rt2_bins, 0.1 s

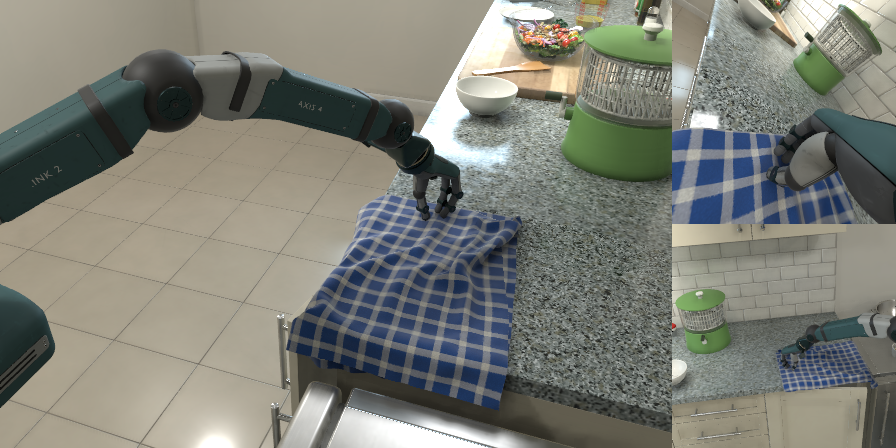R 654 -495 927, 3 -2 -100, 75 -66 4, 17, tips 15 30 124, 21 62 125, 5 61 125. Camera -310 -640 1523, 79 27 -55, 33 -94 1

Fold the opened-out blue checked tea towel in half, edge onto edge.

0 128 128 128 128 128 128 234 128 130 128 128 127 128 128 127 128
